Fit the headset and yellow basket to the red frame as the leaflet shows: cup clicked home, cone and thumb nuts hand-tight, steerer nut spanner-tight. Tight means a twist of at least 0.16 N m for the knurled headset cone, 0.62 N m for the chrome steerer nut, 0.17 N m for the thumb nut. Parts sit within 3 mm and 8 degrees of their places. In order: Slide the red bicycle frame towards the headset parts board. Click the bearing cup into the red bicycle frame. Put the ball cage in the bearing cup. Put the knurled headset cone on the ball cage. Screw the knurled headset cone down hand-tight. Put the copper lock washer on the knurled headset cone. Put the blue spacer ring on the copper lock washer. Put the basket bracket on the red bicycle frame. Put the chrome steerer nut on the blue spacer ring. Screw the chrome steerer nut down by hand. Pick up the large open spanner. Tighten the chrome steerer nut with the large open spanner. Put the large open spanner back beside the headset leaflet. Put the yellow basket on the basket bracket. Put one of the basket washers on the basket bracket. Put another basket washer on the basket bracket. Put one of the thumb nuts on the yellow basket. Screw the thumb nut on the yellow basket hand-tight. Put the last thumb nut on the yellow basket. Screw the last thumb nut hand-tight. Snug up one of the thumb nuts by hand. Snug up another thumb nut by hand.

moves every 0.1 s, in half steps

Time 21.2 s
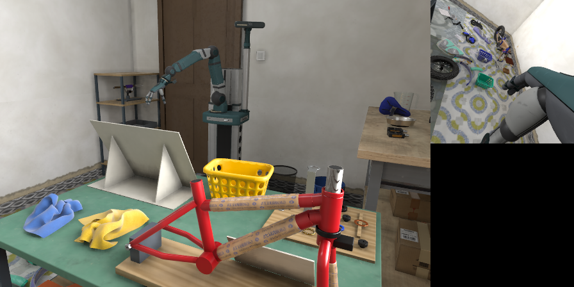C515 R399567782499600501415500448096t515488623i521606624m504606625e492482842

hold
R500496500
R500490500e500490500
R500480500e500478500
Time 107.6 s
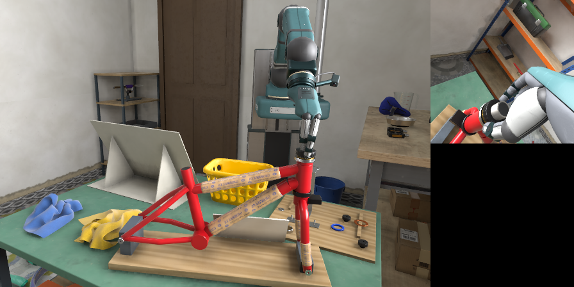C515 R548544419500600500485500401029t517516624i514576625m506545571e561463531

Rt488500500i512500500
Rt480505500i518495500
Rt480509500i518492500
Rt489510500i511491500
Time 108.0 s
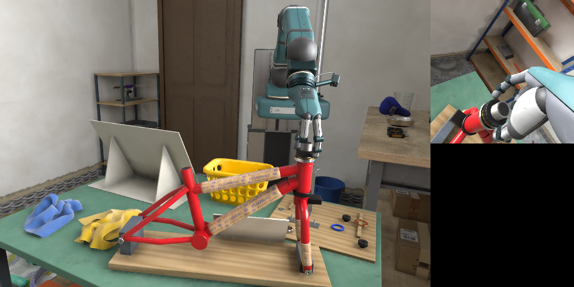C515 R548544419500600500485500401022t496520625i534571625m506545571e561463531

Rt499512500i501489499
Rt507514500i494487498
Rt509513499i493488497
Rt511508500i494492498
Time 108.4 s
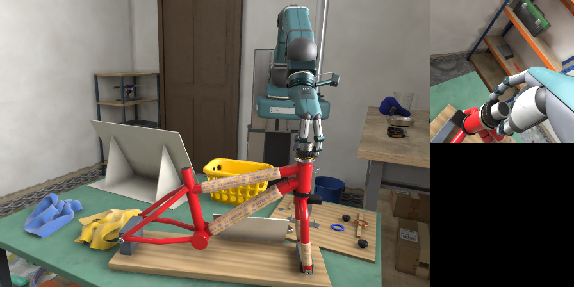C515 R548544419500600500485500401011t497528624i533564625m506545571e561463531

Rt511507500i493493498
Rt513506499i492493497
Rt513507499i491493497
Rt514508498i490493497
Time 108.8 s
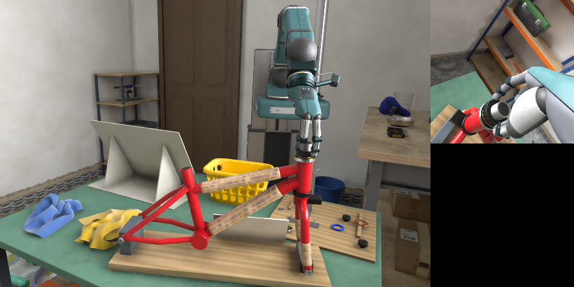C515 R548544419500600500485500401018t503523625i527568625m506545571e561463531

Rt515509498i490492497
Rt514511497i491491497
Rt513512497i494490497
hold
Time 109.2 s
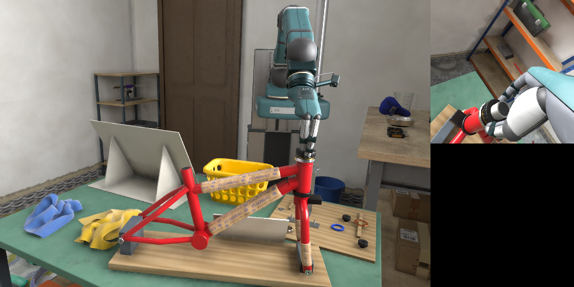C515 R548544419500600500485500401023t515519624i515571625m506545571e561463531

Rt504499500i498503500
Rt502496499i498505500
Rt499496500i500505500
R500500500t491498500i508502500
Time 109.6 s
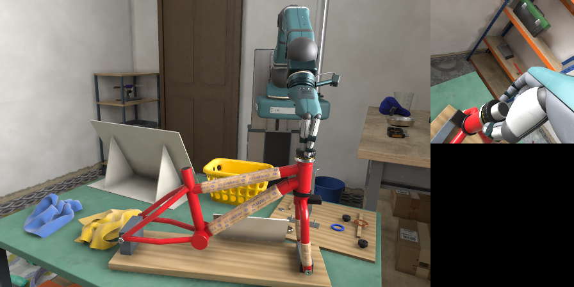C515 R548544419500600500485500401029t517516624i514576625m506545571e561463531

Rt483503500i516497500
Rt480508500i520493500
Rt485510500i514491500
Rt495511500i505490499
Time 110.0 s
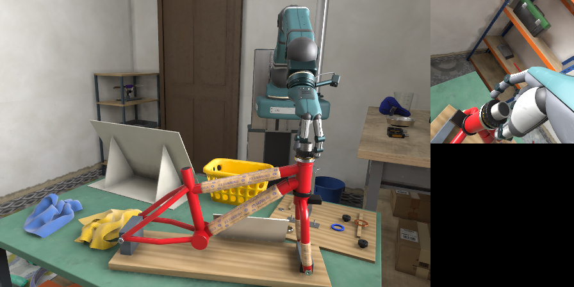C515 R548544419500600500485500401019t495523625i535568625m506545571e561463531

Rt504513500i496488499
Rt509513499i493488497
Rt511509500
Rt511508500i493491498
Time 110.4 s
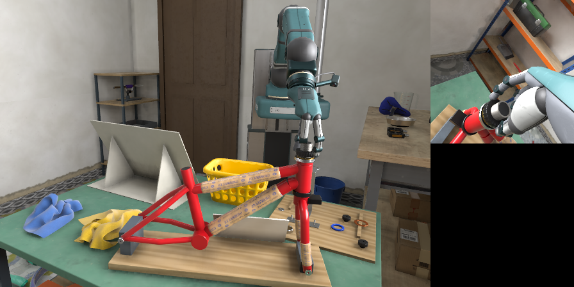C515 R548544419500600500485500401014t497526624i533565625m506545571e561463531

Rt512508499i492492497
Rt513508499i491493497
Rt514508498i490493497
Rt515509498i490492497
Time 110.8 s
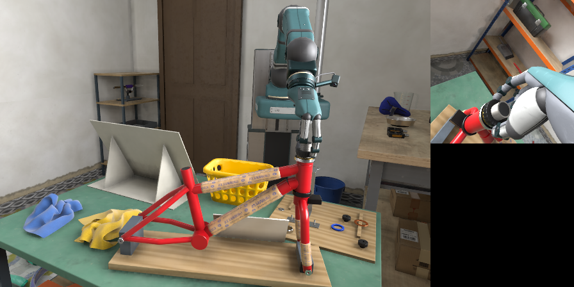C515 R548544419500600500485500401021t504521625i525569625m506545571e561463531

Rt515511497i490491497
Rt514513497i492489497
Rt511514497
Rt505500500i497501500
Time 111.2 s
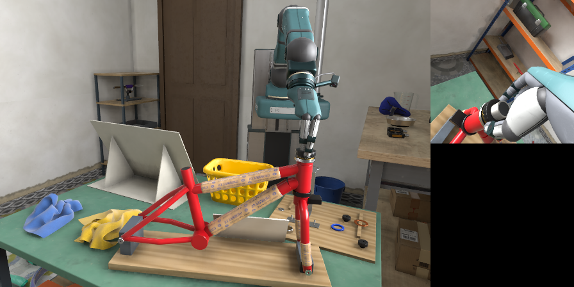C515 R548544419500600500485500401024t516519624i514572625m506545571e561463531

Rt502497499i499504500
Rt500496500i499504500
Rt495498500i505503500
Rt486501500i513499500
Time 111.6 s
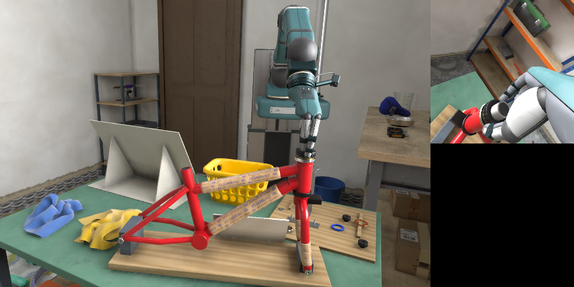C515 R548544419500600500485500401030t515515624i516576625m506545571e561463531

Rt480506500i520494500
Rt481509500i517492500
Rt491510500i509491500
Rt501512500i499489499
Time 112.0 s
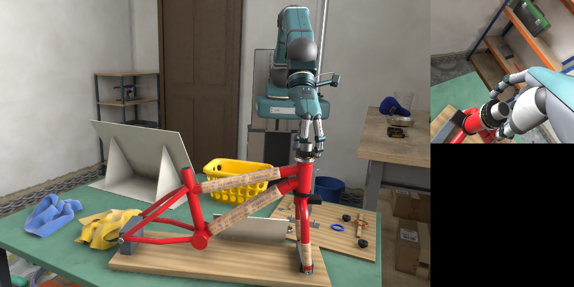C515 R548544419500600500485500401017t495524625i535567625m506545571e561463531

Rt508514500i493487498
Rt510509500
Rt510508500i494492498
Rt511507499i493493497
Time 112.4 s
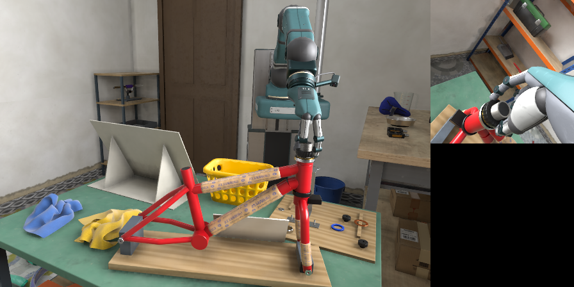C515 R548544419500600500485500401013t498526625i532564625m506545571e561463531

Rt512507499i492493497
Rt513507498i491493497
Rt515508498i491493497
Rt515510498i491492497
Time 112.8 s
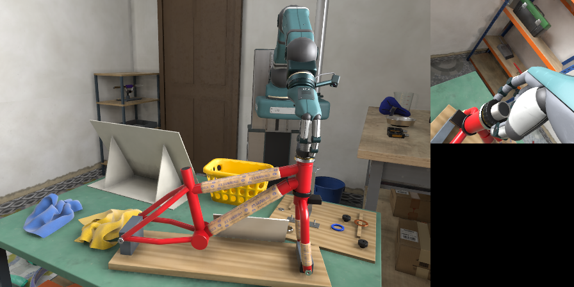C515 R548544419500600500485500401021t506521624i524569625m506545571e561464531

Rt514511497i492491497
Rt512513497i494490497
Rt506500499i495501500
Rt504498500i497504500
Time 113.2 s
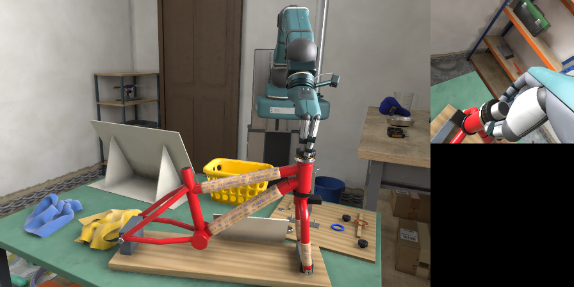C515 R548544419500600500485500401024t516519624i515572625m506545571e561463531

Rt502496500i498505500
Rt498497500i502504500
Rt489499500i510501500
Rt482504500i518496500
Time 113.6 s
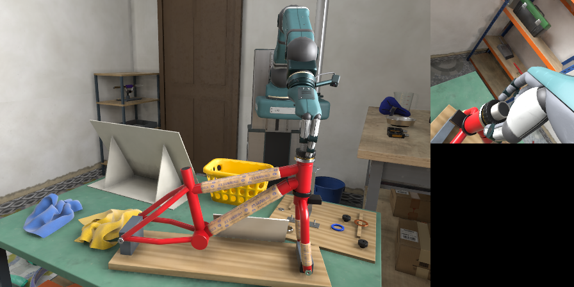C515 R548544419500600500485500401029t511516624i520576625m506545571e561463531

Rt479508500i519492500
Rt487510500i513491500
Rt497511500i503490499
Rt506513499i495488498
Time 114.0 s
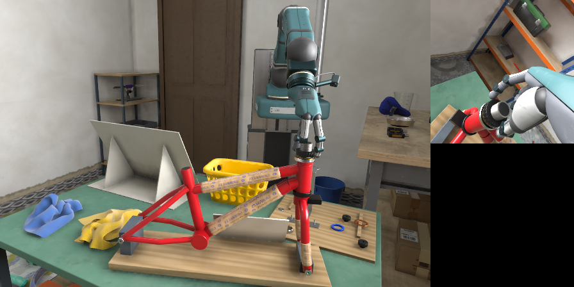C515 R548544419500600500485500401014t496526625i535565624m506545571e561463531

Rt509513499i492487497
Rt510508500i493491498
Rt511508500i493492498
Rt512507500i492493498
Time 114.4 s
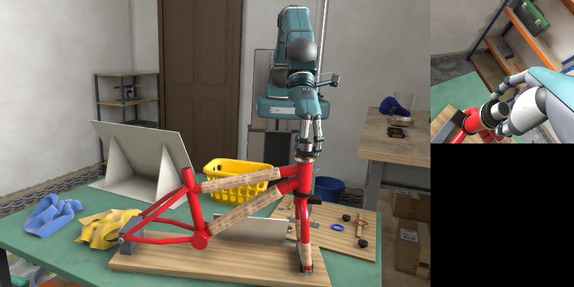C515 R548544419500600500485500401015t498525625i532566625m506545571e561463531

Rt513508499i491493497
Rt515508498i491493497
Rt515510498i490492497
Rt515511497i491490497
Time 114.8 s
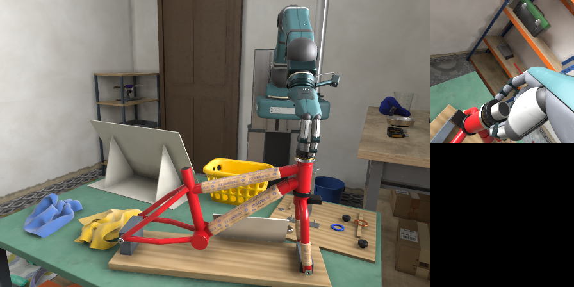C515 R548544419500600500485500401023t508520625i521571625m506545571e561463531

Rt513513497i492489497
Rt510514497
Rt505500499i497502500
Rt503497499i499505500
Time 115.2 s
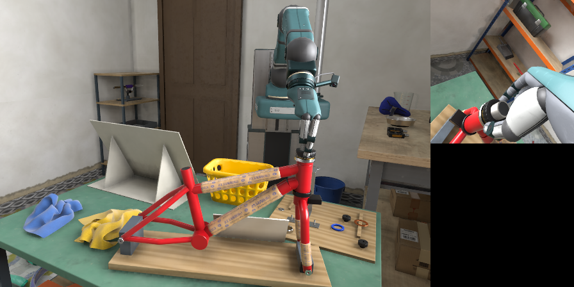C515 R548544419500600500485500401026t516518624i514573625m506545571e561463531

Rt501497500i500504500
R500500500t493498500i507502500
Rt484502500i515498500
Rt479507500i520493500
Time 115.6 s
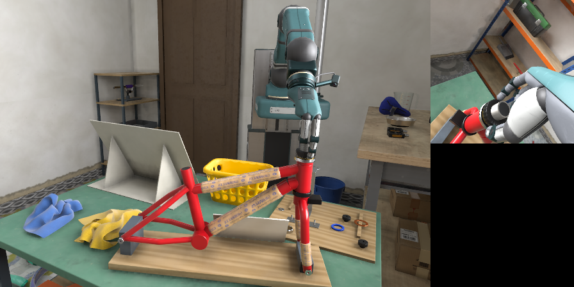C515 R548544419500600500485500401028t507516624i524575625m506545571e561463531

Rt483510500i515491500
Rt493511500i507490499
Rt503513500i498489499
Rt508513500i493488498
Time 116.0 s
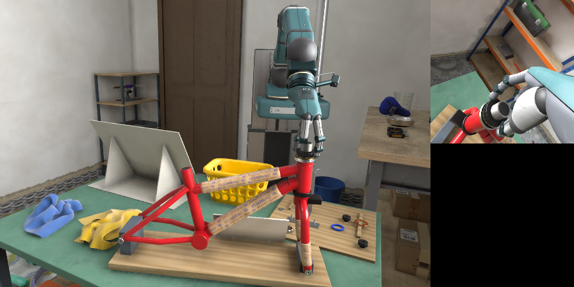C515 R548544419500600500485500401013t496527624i534564625m506545571e561464531

Rt510509500
Rt511508500i494492498
Rt512507499i493493497
Rt513507499i492493497
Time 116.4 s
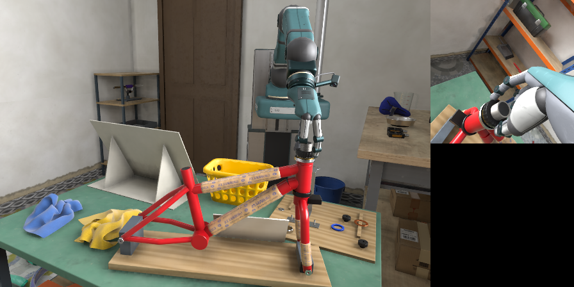C515 R548544419500600500485500401015t500525624i531566625m506545571e561463531

Rt514508498i490493497
Rt514509498i490493497
Rt514510498i490492497
Rt513512497i492490497
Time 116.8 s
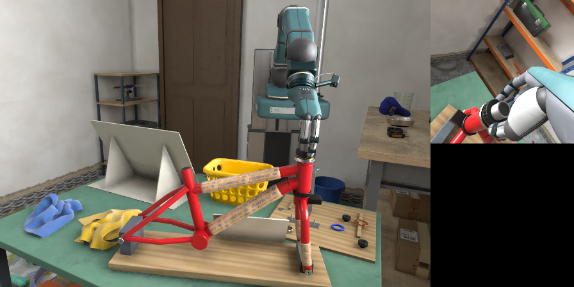C515 R548544419500600500485500401022t510520625i519570625m506545571e561464531

Rt512513497
Rt506500499i496501500
Rt503497500i498504501
Rt502496500i499505500
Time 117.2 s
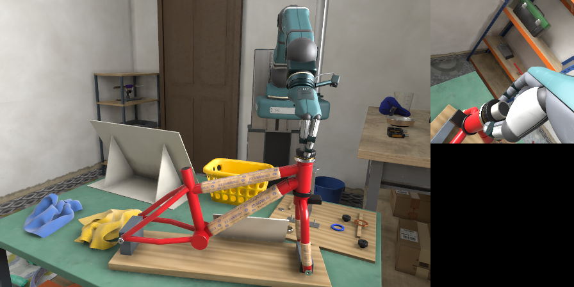C515 R548544419500600500485500401026t517518624i514573625m506545571e561463531

Rt496497500i503504500
Rt488500500i512500500
Rt480505500i518495500
Rt480509500i518492500
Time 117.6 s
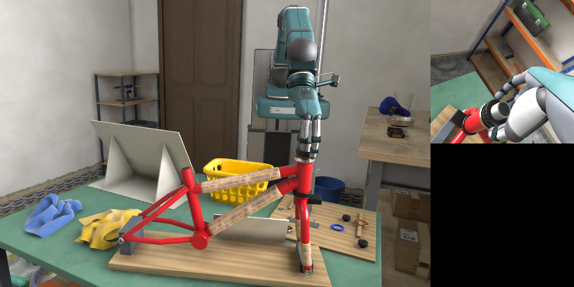C515 R548544419500600500485500401026t502518625i528573625m506545571e561464531

Rt489510500i511491499
Rt499512500i501490499
Rt507513500i494487498
Rt509512499i493488497
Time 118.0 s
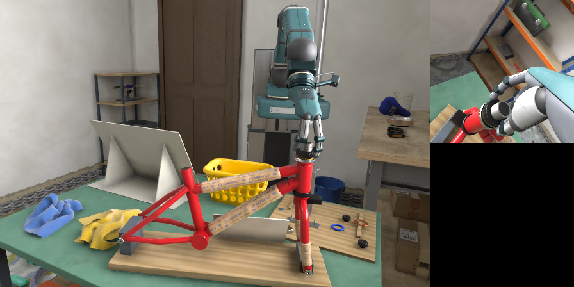C515 R548544419500600500485500401012t496527625i533564625m506545571e561464531

Rt511508500i494491498
Ri493492497
Rt513507499i492493497
Rt514507498i491493497
